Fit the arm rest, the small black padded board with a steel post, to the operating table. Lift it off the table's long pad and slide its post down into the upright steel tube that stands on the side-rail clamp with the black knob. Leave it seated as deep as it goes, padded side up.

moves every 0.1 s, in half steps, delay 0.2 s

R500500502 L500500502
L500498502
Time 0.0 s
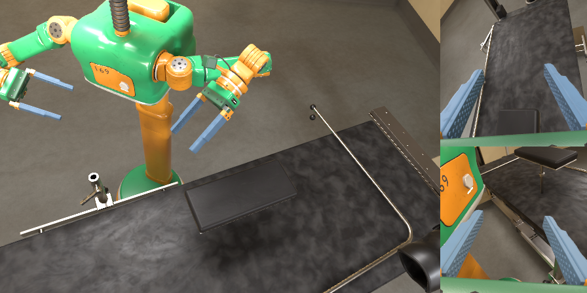C556 R417671391594531490482526405080e359679440 L498642347441550437449538577080e545646421

L504496497495498497500
L508490489486498490500
L516480482477496483500
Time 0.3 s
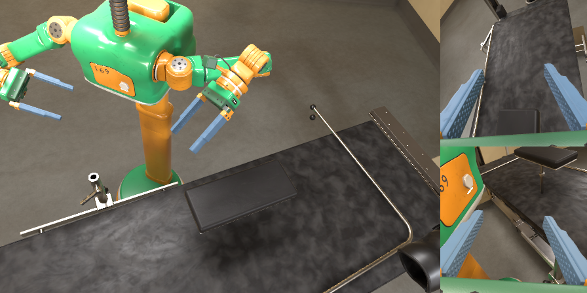C556 R417671391594531490482526405080e359679440 L498642347441550437449538577080e545646421

L522468473469492478500
L530458467461490471500
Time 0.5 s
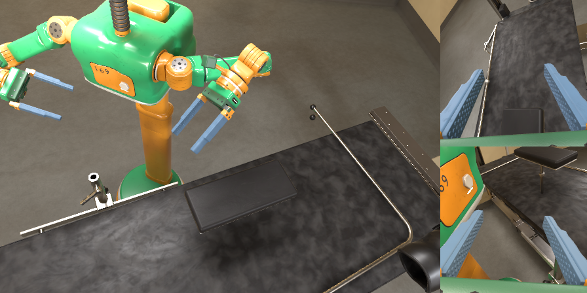C556 R417671391594531490482526405080e359679440 L499641345444549433451545574080e545646421

L537448464454490464500
L541438464449488457500e499492504
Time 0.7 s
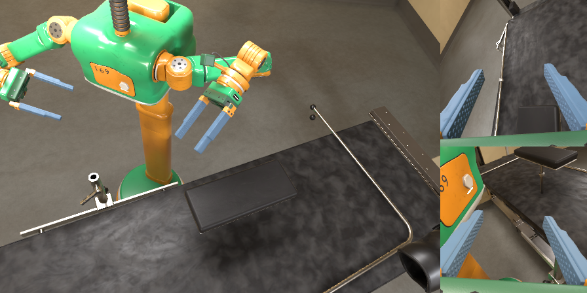C556 R417671391594531490482526405080e359679440 L502637341450545426453558566080e545645420

L545430463444486449500e499494506
L548426467441484442500
